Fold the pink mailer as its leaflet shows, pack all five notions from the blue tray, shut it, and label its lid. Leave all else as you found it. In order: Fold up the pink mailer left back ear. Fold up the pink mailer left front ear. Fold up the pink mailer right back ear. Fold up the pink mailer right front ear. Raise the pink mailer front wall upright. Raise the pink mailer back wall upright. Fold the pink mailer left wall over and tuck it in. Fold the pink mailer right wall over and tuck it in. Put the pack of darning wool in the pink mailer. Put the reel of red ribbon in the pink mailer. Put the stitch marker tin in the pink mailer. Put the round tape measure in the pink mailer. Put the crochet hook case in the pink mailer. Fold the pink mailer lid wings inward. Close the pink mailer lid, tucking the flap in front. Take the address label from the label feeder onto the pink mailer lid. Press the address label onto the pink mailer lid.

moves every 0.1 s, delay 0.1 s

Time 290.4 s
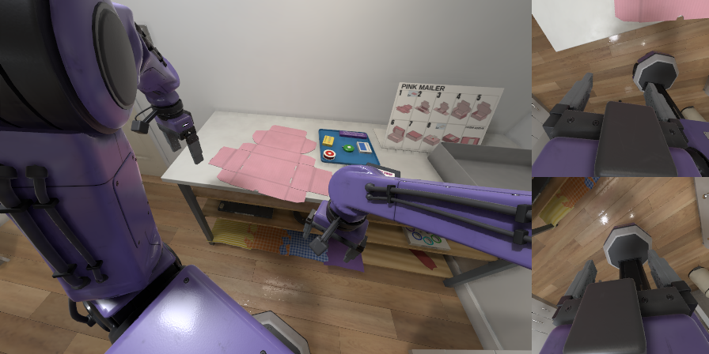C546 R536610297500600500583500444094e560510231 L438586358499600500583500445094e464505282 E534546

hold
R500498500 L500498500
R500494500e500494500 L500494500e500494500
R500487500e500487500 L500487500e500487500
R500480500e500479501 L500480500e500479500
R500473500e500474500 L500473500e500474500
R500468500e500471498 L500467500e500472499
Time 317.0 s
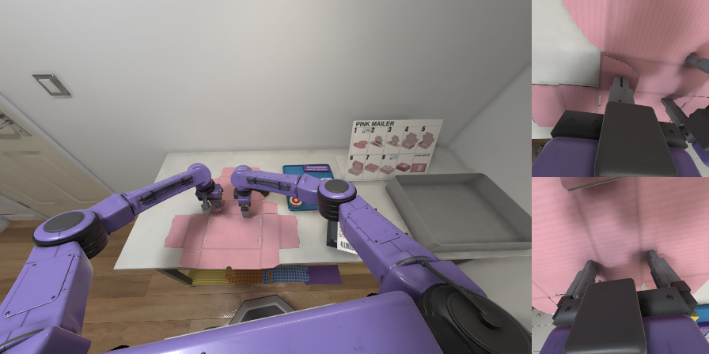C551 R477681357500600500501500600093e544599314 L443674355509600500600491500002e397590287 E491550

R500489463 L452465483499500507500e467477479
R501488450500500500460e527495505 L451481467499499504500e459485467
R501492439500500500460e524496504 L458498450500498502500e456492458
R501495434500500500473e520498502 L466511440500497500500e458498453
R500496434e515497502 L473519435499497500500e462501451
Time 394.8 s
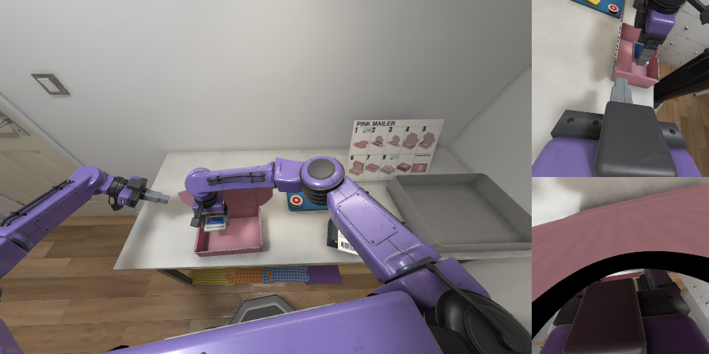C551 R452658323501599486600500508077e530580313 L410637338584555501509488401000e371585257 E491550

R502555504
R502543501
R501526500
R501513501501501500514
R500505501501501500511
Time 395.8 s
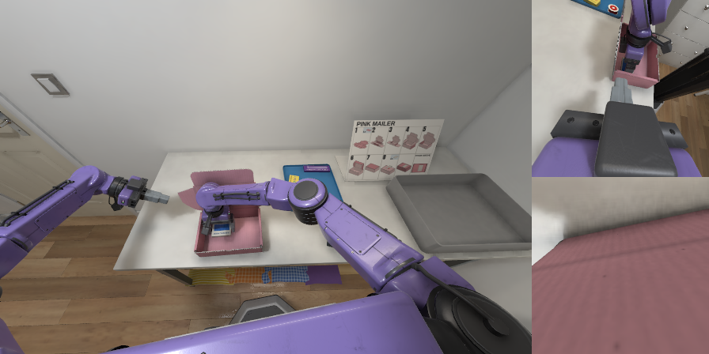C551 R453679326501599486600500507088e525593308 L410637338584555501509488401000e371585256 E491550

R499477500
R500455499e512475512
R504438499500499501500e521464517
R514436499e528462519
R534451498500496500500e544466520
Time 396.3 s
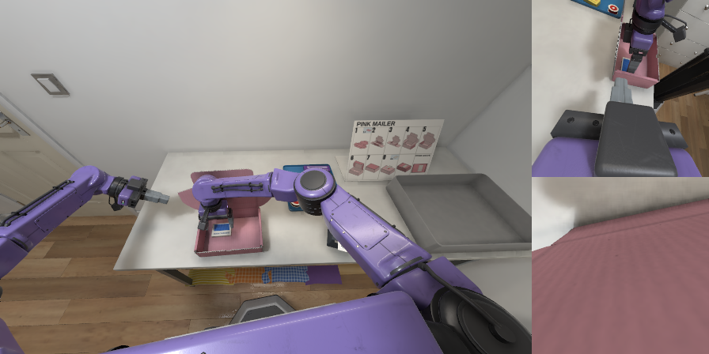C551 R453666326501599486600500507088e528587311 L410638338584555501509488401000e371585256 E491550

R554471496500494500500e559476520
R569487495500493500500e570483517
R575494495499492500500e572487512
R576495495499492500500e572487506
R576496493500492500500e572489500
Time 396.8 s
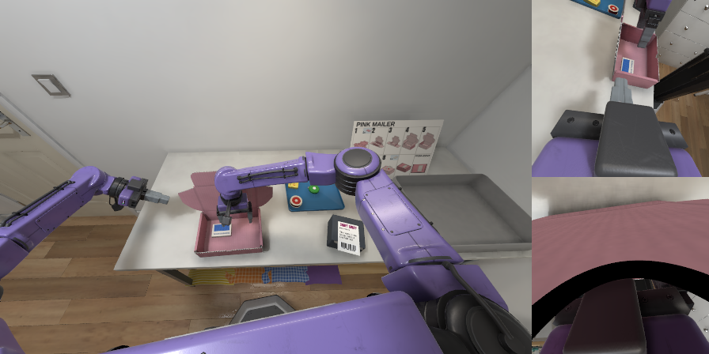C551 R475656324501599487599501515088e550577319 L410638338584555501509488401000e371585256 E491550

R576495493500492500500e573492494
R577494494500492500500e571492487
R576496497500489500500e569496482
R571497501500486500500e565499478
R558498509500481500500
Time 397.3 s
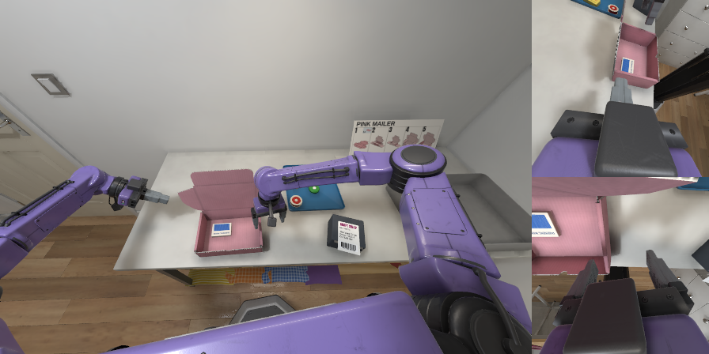C551 R505654323501599488596502528088e579573316 L410638338584555501509488401000e370585256 E491550

R543499516501478500478 L500500500
R528500523501475501500
R519500526502474501500
R515501527502474501500
R514501527502475501500e505506497
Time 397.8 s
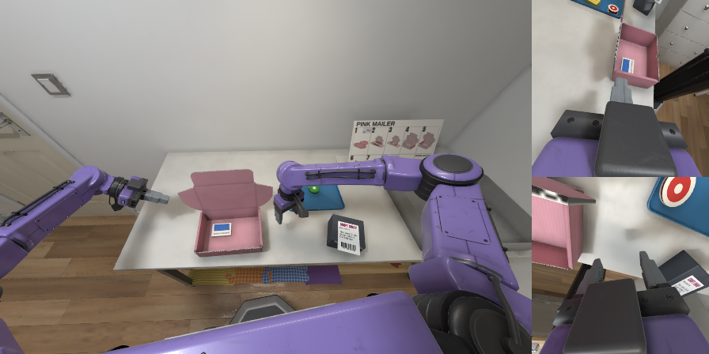C551 R520653330503600491583503556066e593574310 L410638338584555501509488401000e371585256 E491550

R514502527502475502500e504510497
R514502527502475502500
R513501527502475502500
R514501527502474502500
R514500527502474502500
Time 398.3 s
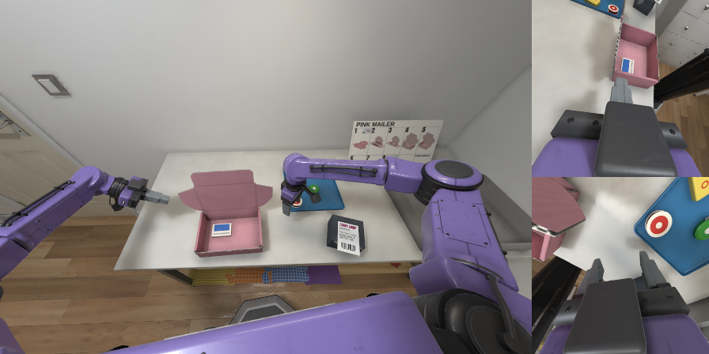C551 R525654341503600494558503581066e595577309 L410638338584555501509488401000e371585256 E491550

R514500527502474502500e503506498
R514501527502475502500e501508499
R513503527502475502500e501509499
R513508526502475502500e499510500
R513514526502475502500e500511499
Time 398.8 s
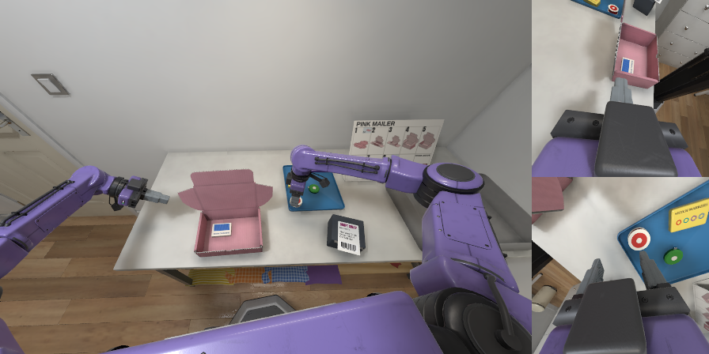C551 R530654352501600497526503597066e596579308 L410637338584555501509488401000e371585256 E491550

R514524526502474502500e497516500
R513530525502476502500e496517500
R510526519502482501500e496515500
hold
hold
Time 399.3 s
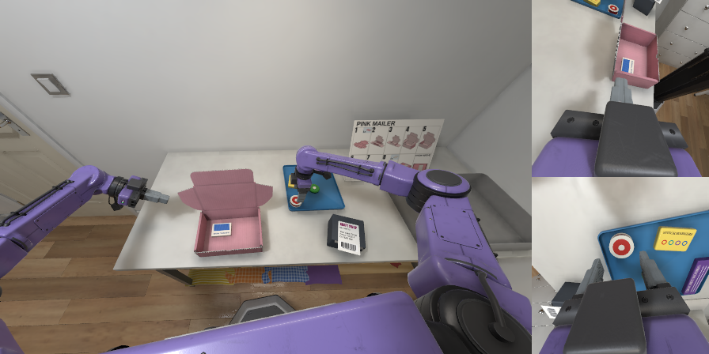C551 R535663362500600499494501600066e595584308 L410637338583555501509488401000e370585256 E491550

hold
hold
hold
hold
R498517499
R495534499
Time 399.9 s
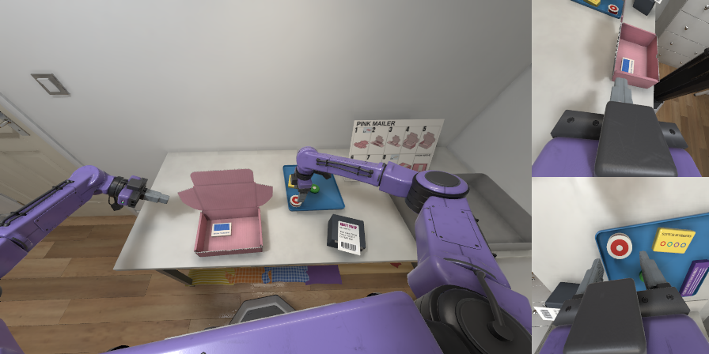C551 R535664362500600500493500600066e595585308 L410637338584555501509488401000e370585256 E491550

R495545498
R496543499e488520501
R499529499
hold
R500505499
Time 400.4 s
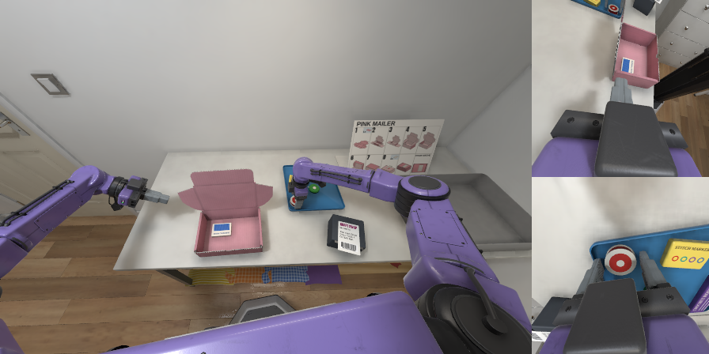C551 R534678362500600499493501600066e591591309 L410638338584555501509488401000e371585256 E491550

hold
hold
R500500500500500500460
R500500500500500500460
R500500500500500500460
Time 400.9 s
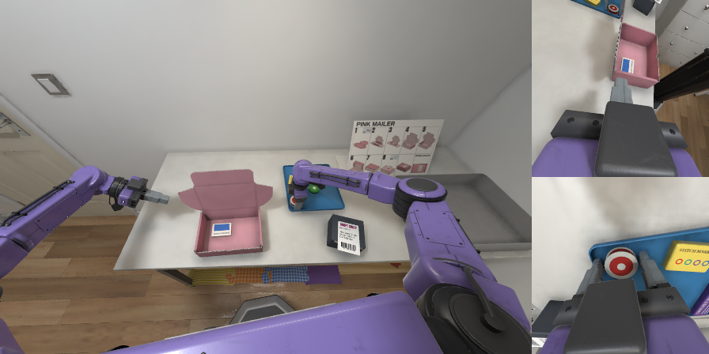C551 R534680362500600500493500600062e591592309 L410638338584555501509488401000e371585256 E491550

R500500500500500500490
R500496500500500500490
R499477499500500500490
R498455497
R493439488e515473498
R487437476e516474496
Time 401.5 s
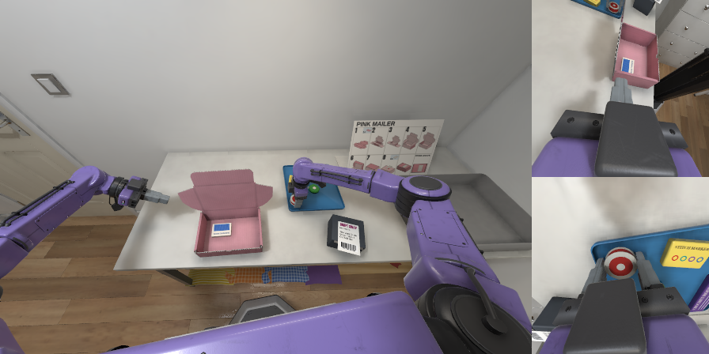C551 R533674361500600500493500600054e592589309 L410638338584555501509488401000e371585256 E491550

R480448460e514480495
R475461448
R471477439
R468489435
R462497436e489498507
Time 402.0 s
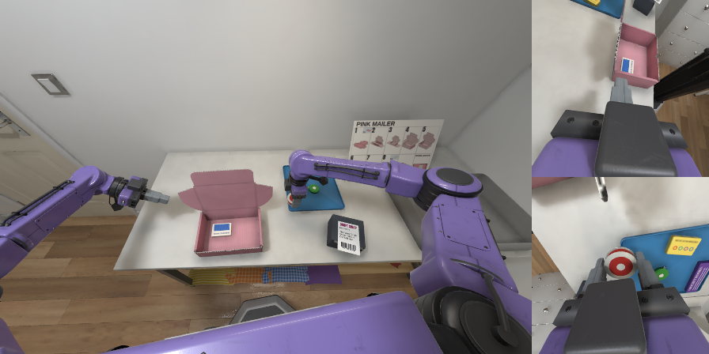C551 R526655347500600501493499600054e598581307 L410638338584555501509488401000e371585256 E491550

R455500441e478502513
R445502453e462504520
R437502466e448503524
R430502481e438504524
R427501491e433505520
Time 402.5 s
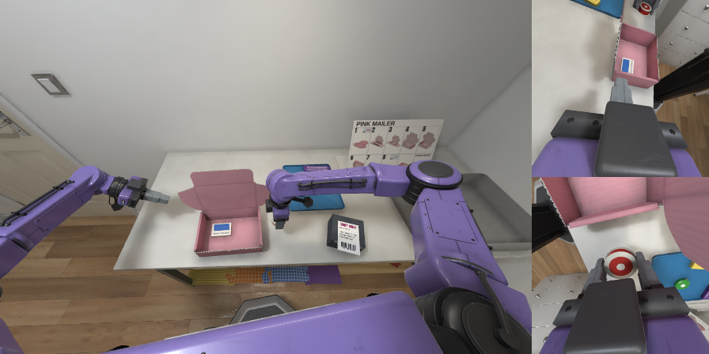C551 R507654326500600500493500600054e587580313 L410637338584555501509488401000e370585256 E491550

R426501498e430506515
R429501501e434506509
R448501501
hold
hold
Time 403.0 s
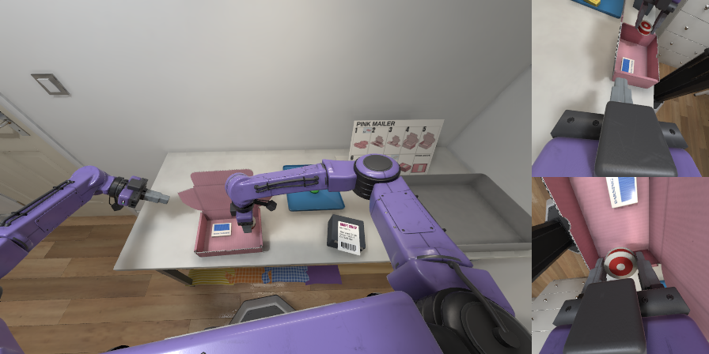C551 R480655324501600499493501600054e561582319 L410638338584555501509488401000e371585256 E491550

hold
hold
hold
R501518509
R502536516
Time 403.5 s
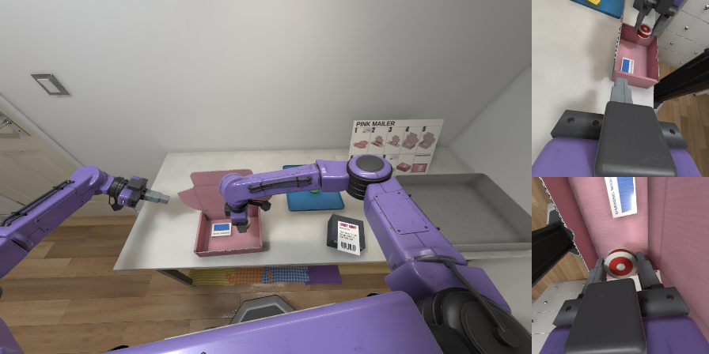C551 R477655324500600500493500600054e558582319 L410637338583555501509488401000e370585256 E491550

R502554516e495532494
R501559511e492534493
R500552504e493533492
R500541500e494522494
R500524499e498514496
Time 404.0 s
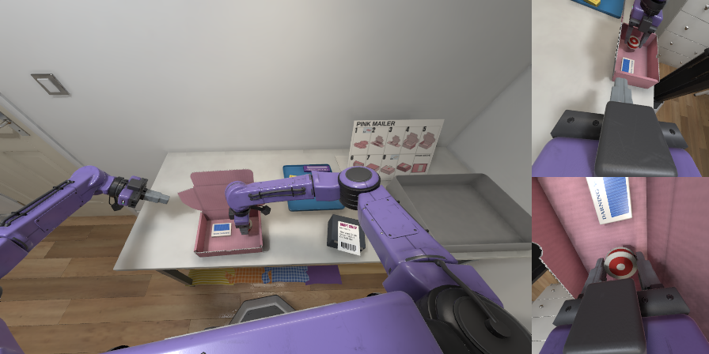C551 R477673328500600499493501600054e556592317 L410637338583555501509488401000e370585256 E491550

R501512499501500500515
R501504500500500500511
hold
R500500500
R500496499
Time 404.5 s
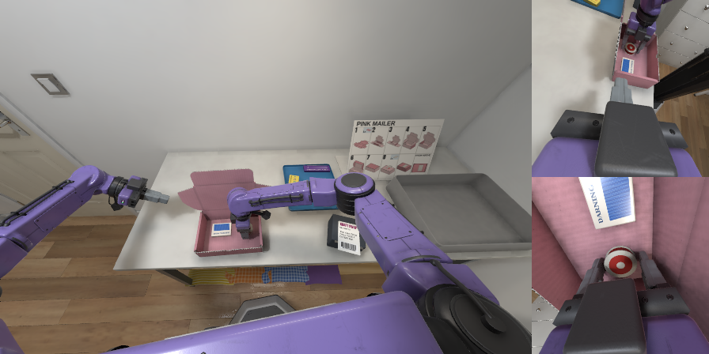C551 R477679328500600500493500600065e555596316 L410637338584555501509488401000e370585256 E491550

R500477498
R501456498e510476506
R505439498e515466508
R512436498500500501500e522464507
R530451496500501502500e538471503
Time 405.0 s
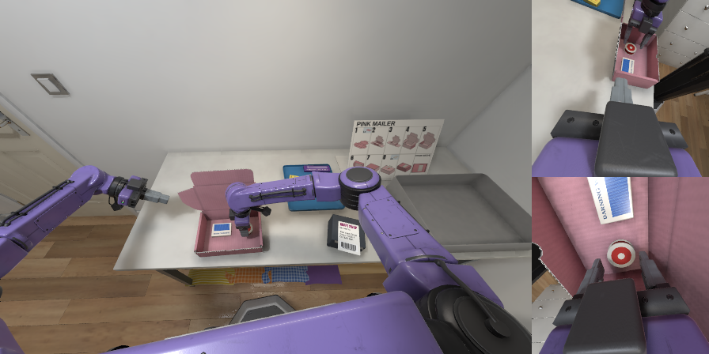C551 R478668328500600500493500600065e558590317 L410637338584555501509488401000e371585256 E491550

R548469495500502502500e554480497
R562485492500502503500e568490489
R568491492500502503500e572495482
R570492498500503504500e575497474
R568493509500504505500
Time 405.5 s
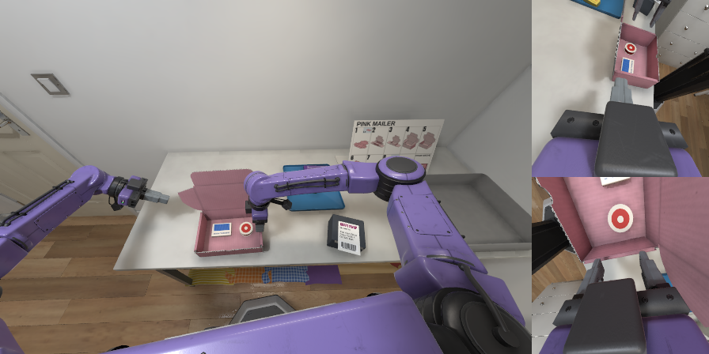C551 R495655326496600501495499600065e578582316 L410637338584555501509488401000e371585256 E491550

R559494528499505507500
R547496545500506508529
R536498558500507509500
R528500565500507510500e516504488
R525501569500507510500e508508493
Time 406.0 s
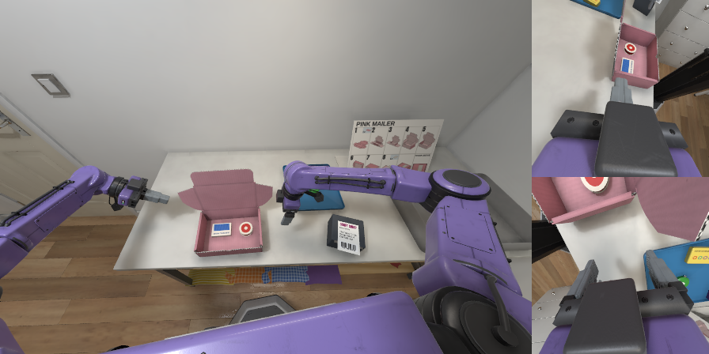C551 R517653337486599501502499600094e600581305 L410637338584555501509488401000e370585256 E491550

R524501570501507511500e501509498
R524500570502507511500e496508502
R522500569502508511500e491509505
R520504569502508510500e484510510
R519512568501507510500e477516512
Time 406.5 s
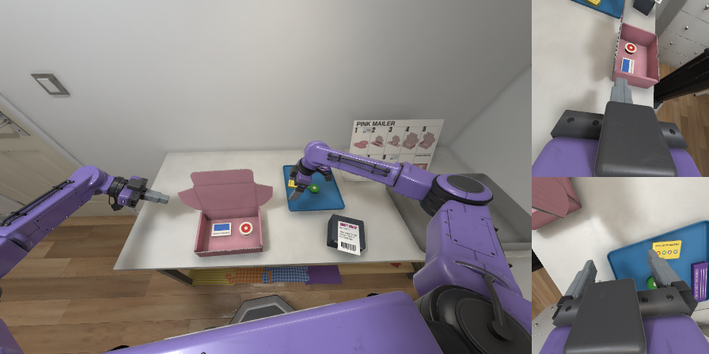C551 R527653364472596504511499599094e601584304 L410637338583555501509488401000e370585256 E491550

R519523565501507509500
R518531559501506509500
R513527541
R507517522
hold
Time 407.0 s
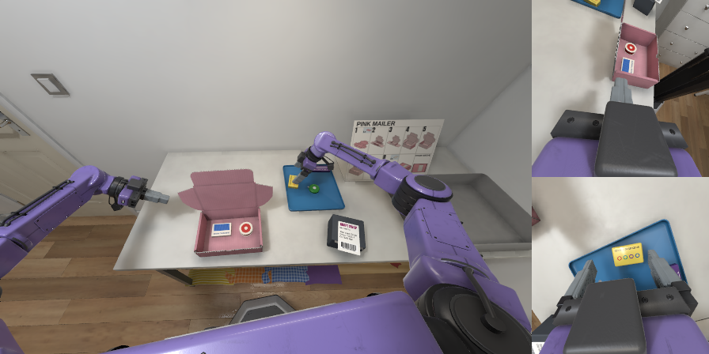C551 R535661389461592507520501598094e589591310 L410637338583555501509488401000e370585256 E491550

R500501501501501500500
hold
hold
R498519500
R495536500500499500500
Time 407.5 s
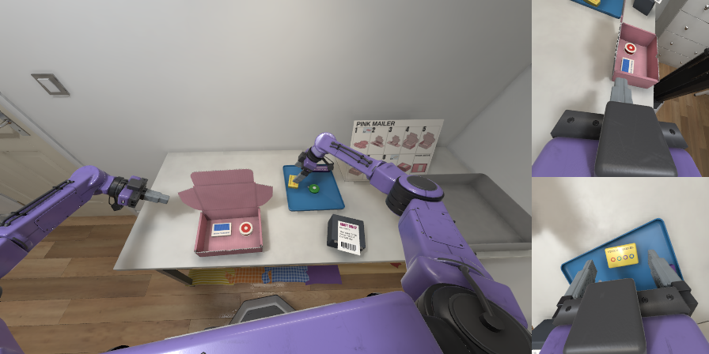C551 R535662391460591508521500598094e588592310 L410637338584555501509488401000e370585256 E491550

R495548499
R497544500
R500531499
hold
hold
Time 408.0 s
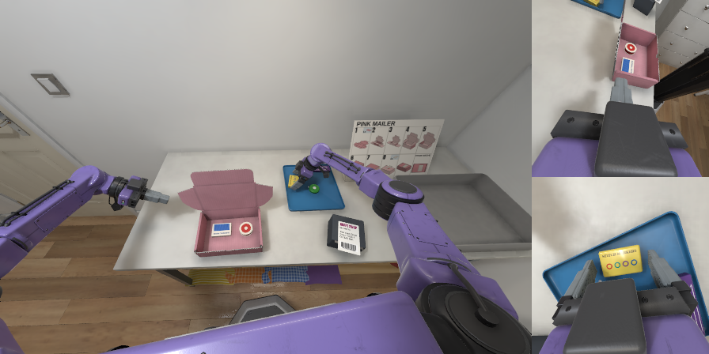C551 R534677390460591507520501598094e581598311 L410637338584555501509488401000e371585256 E491550

R500501500
hold
R500500500500500500460
R500500500500500500460
R500499500500500500460
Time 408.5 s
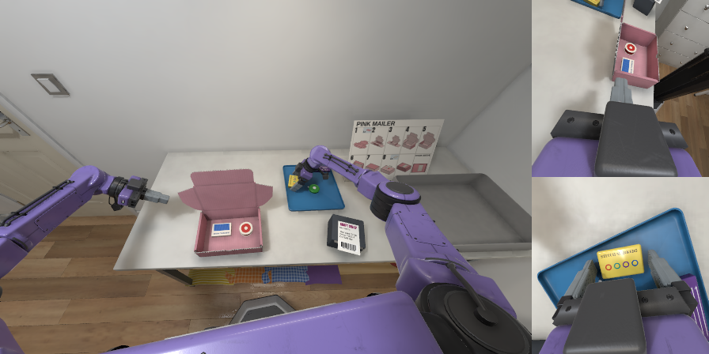C551 R534679391460591508520501598086e581599311 L410637338584555501509488401000e371585256 E491550

R500499500500500500490
R500496500500500500490
R499478499500501500490e513493497
R498457496500503500500e526483495
R495442487500508500500
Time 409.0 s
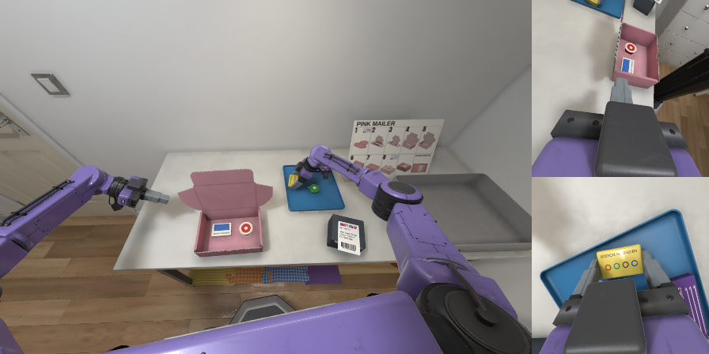C551 R534676390460591508521501598074e581598311 L410637338584555501509488401000e371585256 E491550

R491442474500514500500
R487451463500520500500
R485462455500523501500
R485473452499524501500e535482479
R485482450499524501500
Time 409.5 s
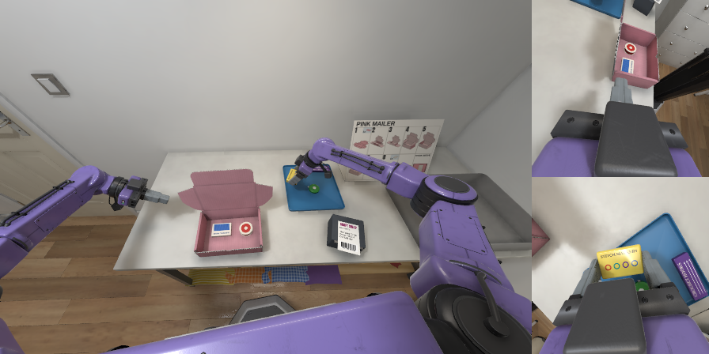C551 R530656379463591518542499591074e598587306 L410637338584555501509488401000e370585256 E491550

R484490449499524501500
R482495449499525500500
R481499447499525500500
R481501446499525500500e506499495
R481501445500525501500e503502497
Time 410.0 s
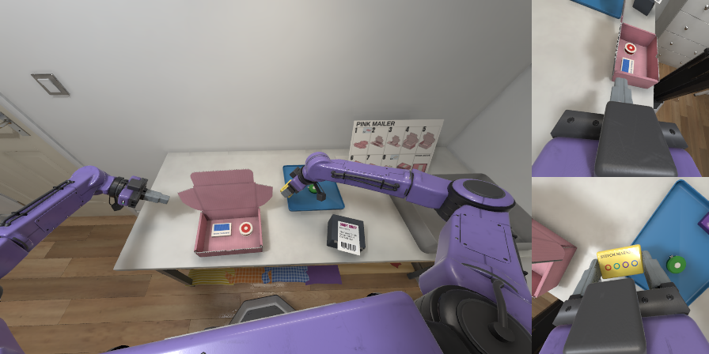C551 R524652359471591529570500571074e607582299 L410638338584555501509488401000e370585256 E491550

R483500444500525500500e498505501
R483500444500525500500
R481500444499525500500
R474502446500525500500
R466502451500523500500e460509529
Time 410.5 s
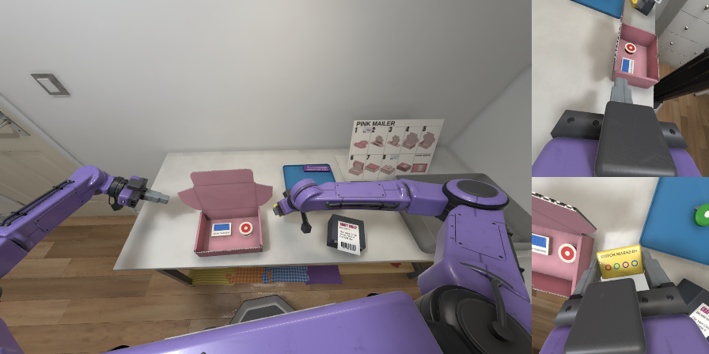C551 R516652336482591537590500544074e606583300 L410637338584555501509488401000e370585256 E491550

R452502463500519500500e444513535
R441501476500515500500e431510537
R432500487500511501500e422509533
R429499493500509501500e420506526
R428498495500507501500e422504518
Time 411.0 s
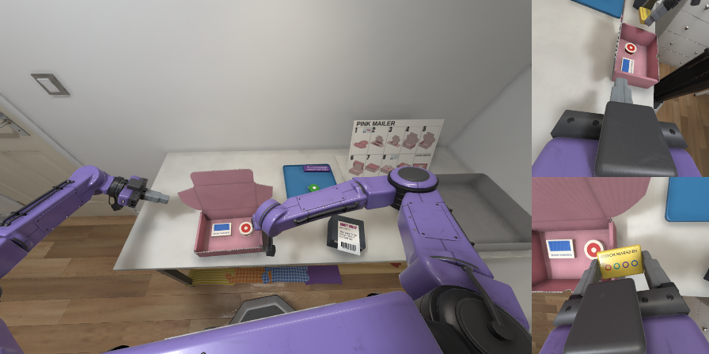C551 R496653324492591540598500521074e584587313 L410637338583555501509488401000e370585256 E491550

R429498494500506501500e423505510
R429498494500506501500e424504503
R429499495500506501500e427504497
R429500496500506501500e426506490
R433501496500506501500e433505486
